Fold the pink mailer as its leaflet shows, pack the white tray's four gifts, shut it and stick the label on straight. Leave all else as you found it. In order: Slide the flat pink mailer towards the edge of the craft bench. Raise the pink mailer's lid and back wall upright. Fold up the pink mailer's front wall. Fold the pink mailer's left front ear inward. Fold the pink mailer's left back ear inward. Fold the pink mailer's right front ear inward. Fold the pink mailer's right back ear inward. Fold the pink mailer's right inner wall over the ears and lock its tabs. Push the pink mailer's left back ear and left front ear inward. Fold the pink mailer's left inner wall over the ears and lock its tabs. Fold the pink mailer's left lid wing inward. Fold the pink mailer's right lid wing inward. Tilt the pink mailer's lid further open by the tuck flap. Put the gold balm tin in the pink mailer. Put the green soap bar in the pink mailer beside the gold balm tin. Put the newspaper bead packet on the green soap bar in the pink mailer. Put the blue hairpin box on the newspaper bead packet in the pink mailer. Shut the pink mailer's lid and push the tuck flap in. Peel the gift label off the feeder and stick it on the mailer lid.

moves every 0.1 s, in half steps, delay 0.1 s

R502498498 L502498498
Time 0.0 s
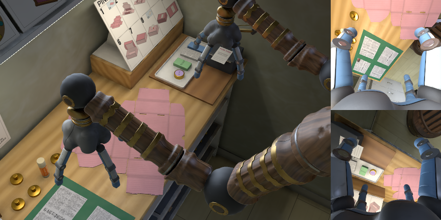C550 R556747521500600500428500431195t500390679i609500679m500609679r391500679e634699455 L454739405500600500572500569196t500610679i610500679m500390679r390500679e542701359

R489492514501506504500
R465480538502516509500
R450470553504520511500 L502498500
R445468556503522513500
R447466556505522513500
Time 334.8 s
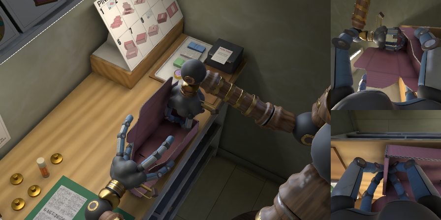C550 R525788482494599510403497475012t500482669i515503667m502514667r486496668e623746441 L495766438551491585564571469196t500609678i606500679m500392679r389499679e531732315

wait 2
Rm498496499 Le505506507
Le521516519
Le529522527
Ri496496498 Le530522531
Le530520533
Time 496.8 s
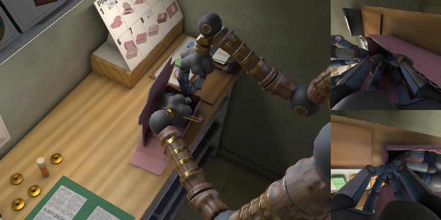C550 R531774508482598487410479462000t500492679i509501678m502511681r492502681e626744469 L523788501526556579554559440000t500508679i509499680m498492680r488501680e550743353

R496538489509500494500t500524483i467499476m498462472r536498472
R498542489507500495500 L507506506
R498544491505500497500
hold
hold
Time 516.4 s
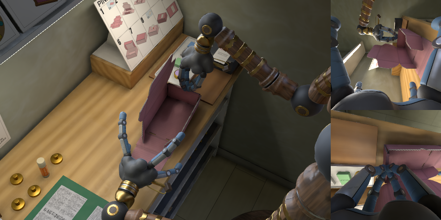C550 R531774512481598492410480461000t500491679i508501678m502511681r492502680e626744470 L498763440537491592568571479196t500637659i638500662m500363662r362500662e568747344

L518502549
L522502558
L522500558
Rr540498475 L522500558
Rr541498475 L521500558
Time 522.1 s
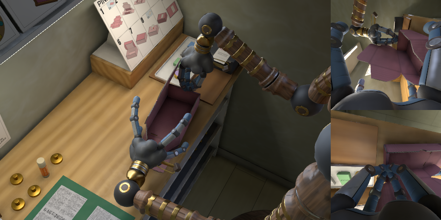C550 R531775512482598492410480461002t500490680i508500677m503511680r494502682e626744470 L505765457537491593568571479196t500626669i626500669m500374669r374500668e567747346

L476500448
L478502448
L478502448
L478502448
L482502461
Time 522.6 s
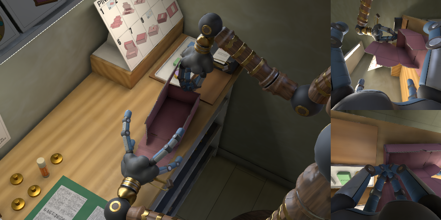C550 R531775512482598492410480461002t500490680i508500677m503511680r494502682e626744470 L499764442537491593568570480196t500626669i626500669m500374669r374500668e568747344

Rr540498472 L491502484
hold
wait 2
Lt500499500i499500500m500501500r501500501
Lt500495503i495500503m500505503r505500504
Lt500490507i490500507m500510507r510500507
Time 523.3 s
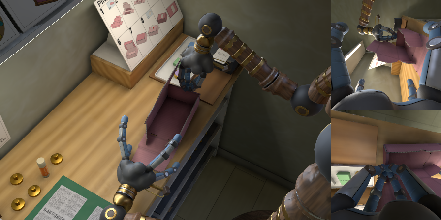C550 R531775512482598492410480461002t500490680i508499677m503511680r494502682e626744470 L497764438537491592568571479196t500625669i625500669m500375669r375500669e567747343

Lt500485509i487500509m500513509r514500509
Lt500488507i488500507m500512507r512500507
Lt500494503
hold
hold
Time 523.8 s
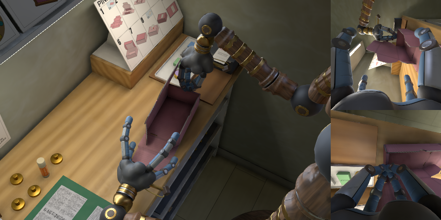C550 R531775512482598491410480461002t500490680i508499677m503511680r494502682e626744470 L497764438537491592568571479196t500610679i610500678m500390678r390500678e567747343

hold
Lt500495500i494500500m500506500r506500500
hold
Lt500496500i495500500m500505500r505500500
Lt500497500i495500500m500505500r505500500
Lt500497500i495500500m500505500r505500500
Lt500497500i495500500m500505500r505500500
Lt500497500i495500500m500505500r505500500
Lt500496500i495500500m500505500r505500500
Lt500496500i495500500m500505500r505500500
Lt500496500i495500500m500505500r505500500
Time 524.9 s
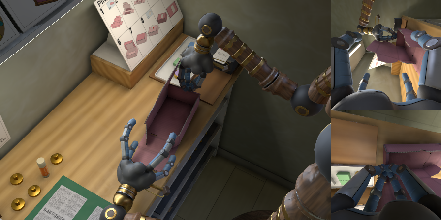C550 R531775512482598491410480461002t500490680i508499677m503511680r494502682e626744470 L497764438537491592568571479175t500599679i595500679m500405679r405500679e567747343

Lt500496500i495500500m500505500r505500500
Lt500496500i495500500m500505500r505500500
Lt500496500i495500500m500505500r505500500
Lt500496500i495500500m500505500r505500500
Lt500496500i495500500m500505500r505500500
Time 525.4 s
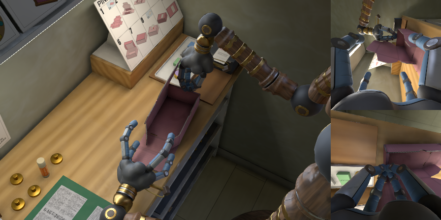C550 R531775512482598491410480461002t500490680i508499677m503511680r494502682e626744470 L497764438537491592568571479161t500592679i588500679m500412679r412500679e567747343

Lt500496500i495500500m500506500r505500500
Lt500496500i495500500m500506500r505500500
Lt500496500i495500500m500506500r505500500
Lt500495500i495500500m500506500r505500500
Lt500495500i495500500m500505500r505500500
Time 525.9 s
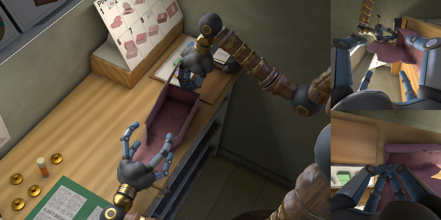C550 R531775512482598491410480461002t500490680i508499677m503511680r494502682e626744470 L497764438537491592568571479146t500586679i581500679m500420679r419500679e567747343

Lt500495500i495500500m500505500r505500500
Lt500496500i495500500m500505500r505500500
Lt500496500i495500500m500505500r505500500
Lt500496500i495500500m500505500r505500500
Lt500496500i495500500m500505500r505500500
Lt500496500i495500500m500505500r505500500
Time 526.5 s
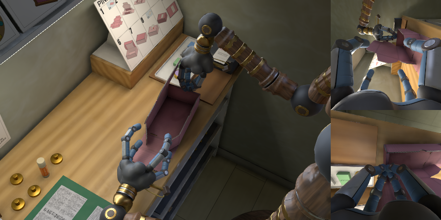C550 R531775512482598491410480461002t500490680i508499677m503511680r494502682e626744470 L497764438537491592568571479127t500577679i571500679m500430679r429500679e567747343

Lt500495500i495500500m500505500r505500500
Lt500495500i495500500m500505500r505500500
Lt500495500i495500500m500505500r505500500
Lt500495500i495500500m500505500r505500500
Lt500495500i495500500m500505500r505500500
Lt500495500i495500500m500505500r505500500
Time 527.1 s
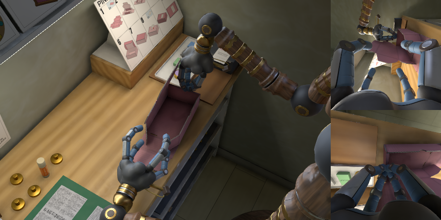C550 R531775512482598491410480461002t500490680i508499677m503511680r494502682e626744470 L497764438537491592568571479111t500569679i563500679m500438679r437500679e567747343

Lt500495500i495500500m500505500r505500500
Lt500495500i495500500m500505500r505500500
Lt500495500i495500500m500505500r505500500
Lt500495500i495500500m500505500r505500500
Lt500495500i495500500m500505500r505500500
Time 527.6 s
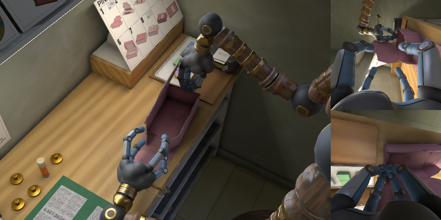C550 R531775512482598491410480461002t500490680i508499677m503511680r494502682e626744470 L497764438537491592568571479096t500561679i556500679m500445679r444500679e567747343

Lt500495500i495500500m500505500r505500500
Lt500495500i495500500m500505500r505500500
Lt500495500i495500500m500505500r505500500
Lt500495500i495500500m500505500r505500500
Lt500495500i495500500m500505500r505500500
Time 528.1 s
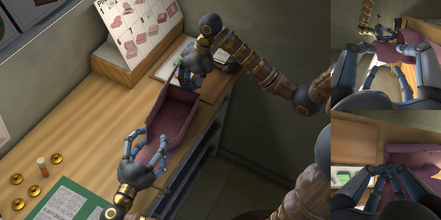C550 R531775512482598491410480461002t500490680i508499677m503511680r494502682e626744470 L497764438537491592568571479081t500553679i549500679m500453679r451500679e567747343

Lt500495500i495500500m500505500r505500500
Lt500495500i495500500m500505500r505500500
Lt500495500i495500500m500505500r505500500
Lt500495500i495500500m500505500r505500500
Lt500495500i495500500m500505500r505500500
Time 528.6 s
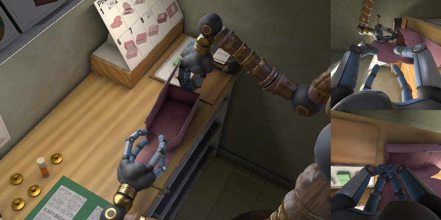C550 R531775512481598491410480461002t500490680i508499677m503511680r494502682e626744470 L497764438537491592568571479065t500545679i541500679m500460679r459500679e567747343

Lt500495500i495500500m500505500r505500500
Lt500495500i495500500m500505500r505500500
Lt500495500i495500500m500505500r505500500
L504498509493500505500t500495500i495500500m500505500r505500500
L515492517483496511500t500495500i495500500m500505500r505500500
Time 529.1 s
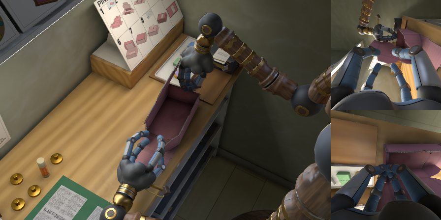C550 R531775512481598491410480461002t500490680i508499677m503511680r494502682e626744470 L497764438537491592568571479050t500537679i534500679m500467679r466500679e567747343

L522486523476492515500t500495500i495500500m500505500r505500500
L523484525474492517500t500495500i495500500m500505500r505500500
L525486528472494517500t500495500i495500500m500505500r505500500
L528490531472494517500t500495500i495500500m500505500r506500500
L530492533474492517500t500495500i494500500m500505500r506500500
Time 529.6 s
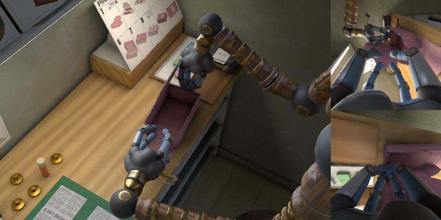C550 R531775512481598491410480461002t500490680i508499677m503511680r494502682e626744470 L502762443532516594559574467035t500529679i527500679m500474679r473500679e579748350

L531492535476492517500t500495500i494500500m500505500r506500500e554496534
L525494528483494515500t500495500i494500500m500506500r506500500
L509498514t500495500i494500500m500506500r506500500
L501502506498500502500t500495500i494500500m500506500r506500500
Lt500495500i494500499m500506499r506500499
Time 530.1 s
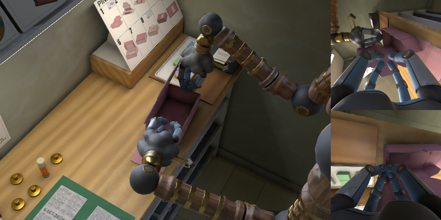C550 R531775512481598491410479461002t500490680i508499677m503511680r494502682e626744470 L509760449522536590552574457019t500521679i519500680m500482679r482500680e591747356

Lt500495500i493500499m500506499r507500499
Lt500495500i494500500m500506500r506500500
Lt500495500i495500500m500505500r506500500
Lt500494500i493500499m500507499r506500499
L501502504498500500500t500494499
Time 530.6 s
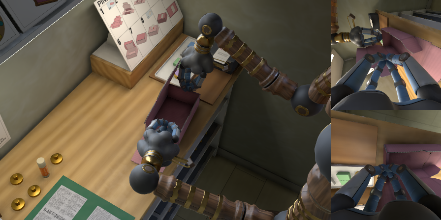C550 R531775512481598491410480461002t500490680i508499677m503511680r494502682e626744470 L508760449523537590551574457006t500514680i512500680m500488680r488500681e591747356

L514500519491498506500t500495498i495500497m500505497
L529496539480496516500t500491495i486500493m500514493r514500493
L538494551475494519500t500483490i475500484m500525484r526500484
L537496555475492519500t500476485i465500475m500536475r536500475
L535498556477494520500t500475483i463500472m500538472r538500472
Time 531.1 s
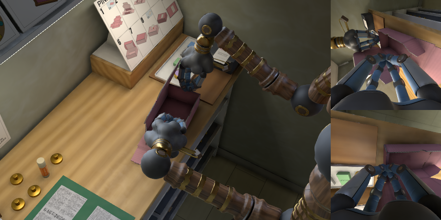C550 R531775512481598491410480461002t500490680i508499677m503511680r494502682e626744470 L514760455516549586546573449002t500511680i510500681m500490681r490500681e596747358

L531504558480496518500r537500472e515498505
L523516566485496515500
L517528575487498512500
L512538578485498511500
L508544577487498512500
